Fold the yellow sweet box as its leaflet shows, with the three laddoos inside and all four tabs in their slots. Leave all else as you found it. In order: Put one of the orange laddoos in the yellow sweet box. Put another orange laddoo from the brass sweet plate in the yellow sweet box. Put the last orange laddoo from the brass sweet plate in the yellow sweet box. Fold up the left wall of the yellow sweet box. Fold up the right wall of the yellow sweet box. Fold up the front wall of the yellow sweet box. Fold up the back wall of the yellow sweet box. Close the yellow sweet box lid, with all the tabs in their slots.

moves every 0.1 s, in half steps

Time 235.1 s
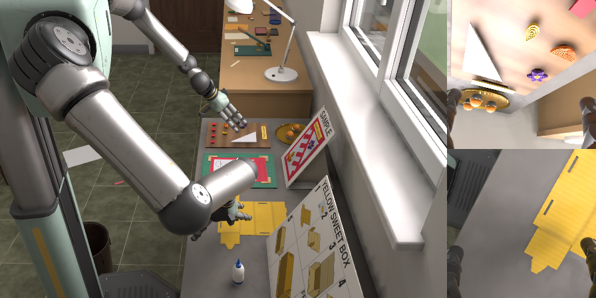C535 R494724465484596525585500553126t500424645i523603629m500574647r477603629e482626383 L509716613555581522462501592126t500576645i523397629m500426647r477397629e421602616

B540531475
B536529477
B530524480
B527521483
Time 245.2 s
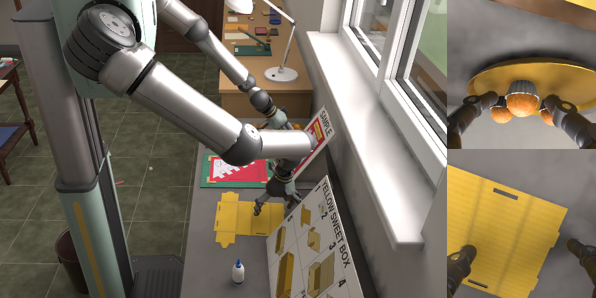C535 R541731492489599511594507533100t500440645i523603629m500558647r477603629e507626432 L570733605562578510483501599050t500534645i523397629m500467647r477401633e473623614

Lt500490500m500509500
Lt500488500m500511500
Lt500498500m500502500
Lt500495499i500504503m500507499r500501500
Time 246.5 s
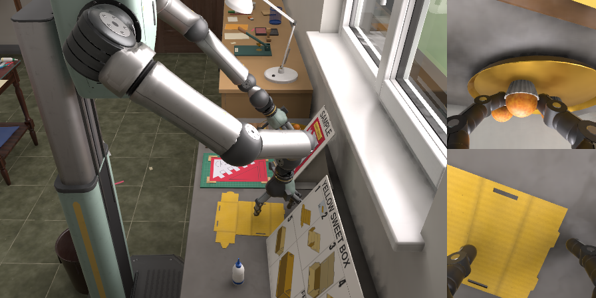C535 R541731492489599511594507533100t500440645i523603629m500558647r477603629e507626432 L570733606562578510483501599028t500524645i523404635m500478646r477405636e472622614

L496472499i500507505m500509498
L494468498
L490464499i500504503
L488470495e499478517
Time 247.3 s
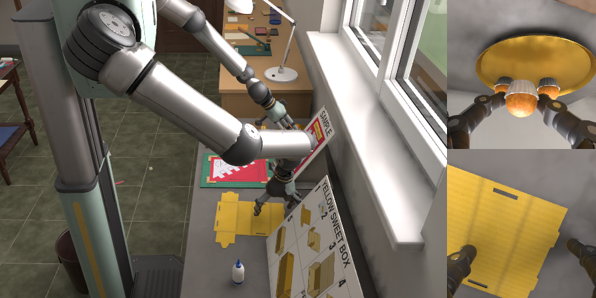C535 R541731492489599511594507532100t500440645i523603629m500558647r477603629e507626433 L568725605562578510483501599028t500524645i523412641m500478646r477411640e470616620

R494504500 L478494498500502503500i500501500
R493510502501504498500 L457492495500504503500i500503501
R492512504 L443488494499504502500
R492510504500502500500 L435486490500504503500i500504502
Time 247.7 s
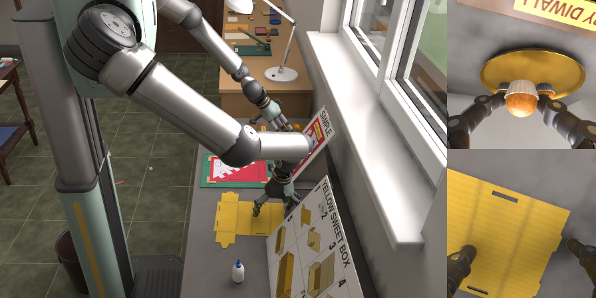C535 R540733493490599512595506531100t500440645i523603629m500558647r477603629e506627433 L563724605561579509485501599028t500524645i523414641m500478646r477411640e465614624

R492508501 L426488482500506503500
R490504499 L417490475500510503500
R487502497 L412494465499514502500
R483502499500500500500 L411496454499518502500
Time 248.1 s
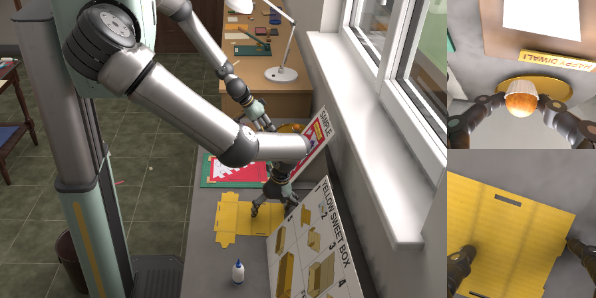C535 R538734494490599512595506531103t500440645i523603629m500560646r477603629e506628433 L544722600559580504492501600028t500524645i523417642m500478646r477411640e457608630

R480500496 L415498442500520500500
R475500495 L422498432501520498500
R474500497m500496501 L426498423500520500500
R471500497 L430496418500520500500e493506499
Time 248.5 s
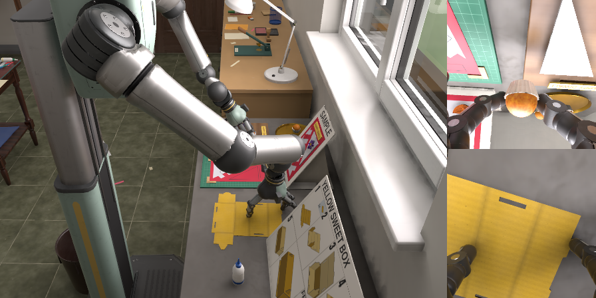C535 R534734493491599512595505530103t500440645i523603629m500560646r477603629e504629430 L526721585559581495507501600028t500524645i523417642m500478646r477411640e451607632

R467500496m500496501 L436496418500520500500
R464500496m500496501 L438496415498522499500
R465500495m500495501 L435498412500522500500
R468500494 L436498408500524500500
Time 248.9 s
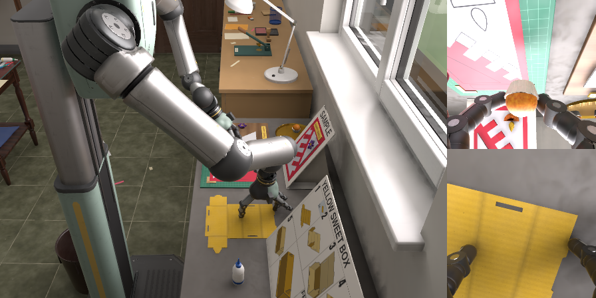C535 R528734493491599512595505530102t500440645i523603629m500559647r477603629e502631425 L513721567557581486522501597028t500524645i523417642m500478646r477411640e449610630

R473500495 L443498406500524500500
R480502496 L449502408500524500500
R488500498 L453502406498524499500e508538475
R497494497 L455500405498524499500e512540471
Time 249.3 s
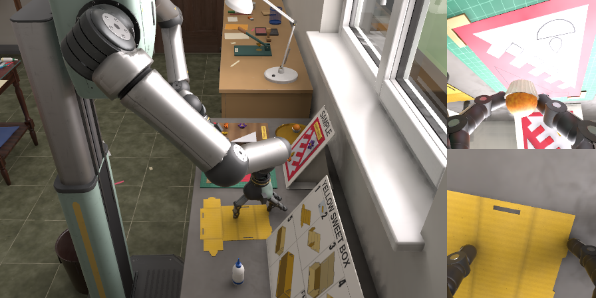C535 R524734492491599512595505530101t500440645i523603629m500558647r477603629e500632423 L501721547554581476540501592028t500524645i523417642m500478646r477411640e449618626

R498484496 L459500403500524500500
R496476492m500499500 L459504400500524500500
R485480480503498500500m500502500e502490470 L467506399502520501500
R478486471506496500500 L474506400503518503500
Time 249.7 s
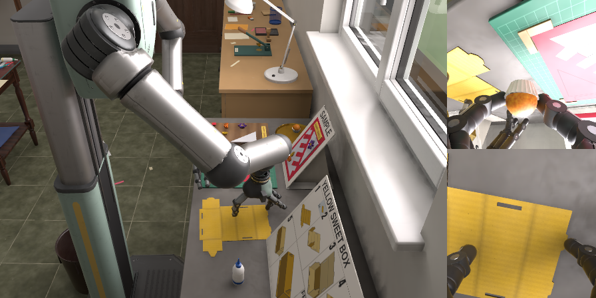C535 R522731491490599512595506531098t500440645i523603629m500556647r477603629e500631419 L493722526549581467555501584028t500524645i523417642m500478646r477411640e452628618

R473492464507494501500 L480506402505516504500
R468496463507494501500 L484506411505514507500
R466498463507494501500m500501499 L487506416505512507500e528538448
R464498465507496501500 L489508426503512505500e527532449
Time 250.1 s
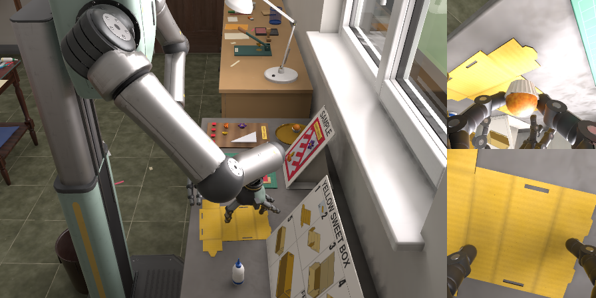C535 R516730483490598517593504535100t500440645i523603629m500557647r477603629e496631408 L490724506542584465563500577028t500524645i523417642m500478646r477411640e456638606

R464500462507496501500 L491508430503512505500
R462500461507494501500 L493506434503510505500
R462502461507494501500 L492504438503508503500
R464502462507494501500 L495504444503508503500
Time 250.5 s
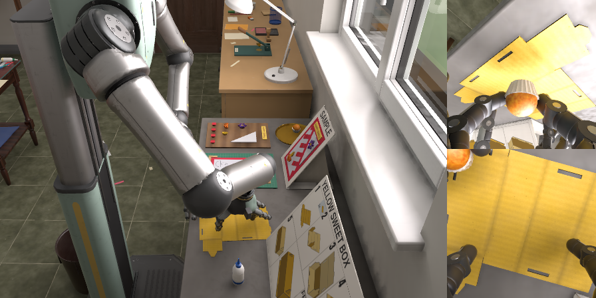C535 R508730475488597521592502539100t500440645i523603629m500558646r477603629e490630396 L488726491537586464569500572028t500524645i523417642m500478646r477411640e460644595

R466506466508492499500 L497506448502508504500
R474508475508492499500 L499504455502506504500
R483508486506496500500 L498502475502504501500
hold
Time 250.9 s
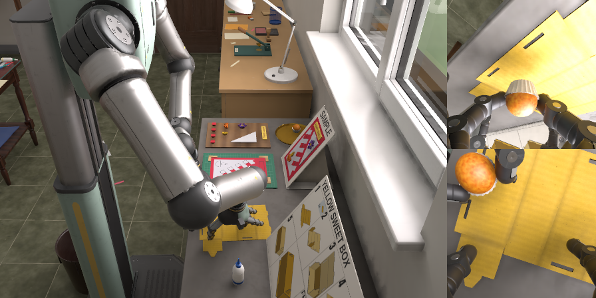C535 R503731469488596526590500544100t500440645i523603629m500558646r477603629e485629389 L488727482533587464572501569028t500524645i523417642m500478646r477411640e461647587

L499500502
hold
L497498500
hold
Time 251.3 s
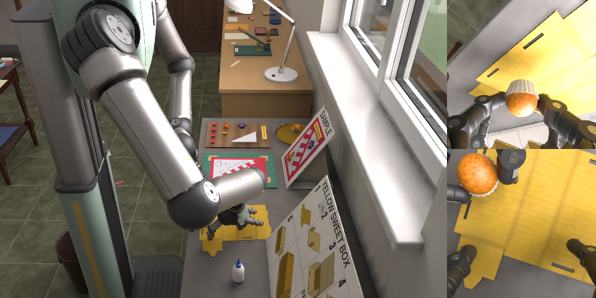C535 R503731469488596526590500544100t500440645i523603629m500558646r477603629e485629389 L488727482533587464573501569028t500524645i523417642m500478646r477411640e461647587

R501498496500498500500 L500500494
R505500491500494500500 L502500486498498499500
R509500486500492500500 L505502478497496497500
R511500483500490500500 L506504477495494496500
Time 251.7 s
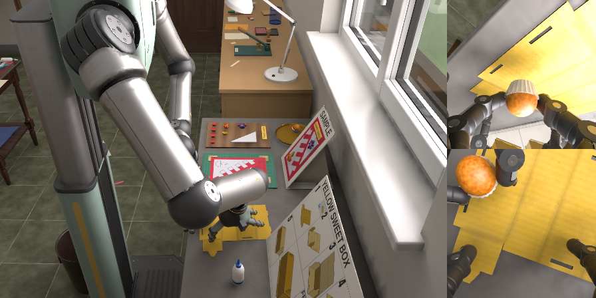C535 R504732467487596526588500547100t500440645i523603629m500558646r477603629e486628389 L488727479535586464572501570028t500524645i523417642m500478646r477411640e462648585

R509500486500492500500 L505508478497494495500
L501510477497494495500
L500514479495494496500
L500518484495494496500
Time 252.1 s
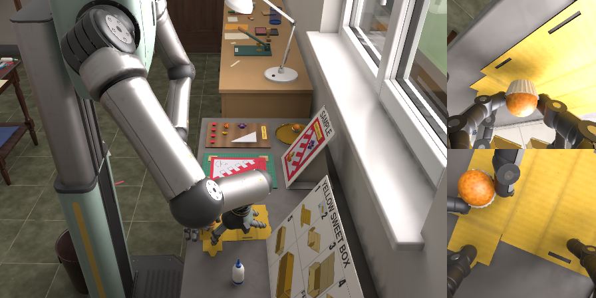C535 R505732465486596525587500550100t500440645i523603629m500558646r477603629e486627388 L490730474539584463568501573028t500524645i523417642m500478646r477411640e462650579

L499518492
L498516496
L500512500
hold
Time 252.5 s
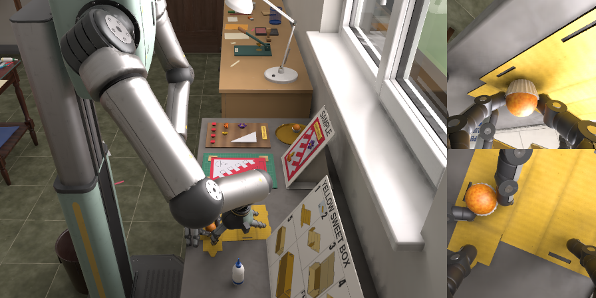C535 R505732466486596525587500550100t500440645i523603629m500558646r477603629e486627388 L490734472540583463567501574028t500524645i523417642m500478646r477411640e461651576

hold
hold
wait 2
R500500503 L497500503
R499500504
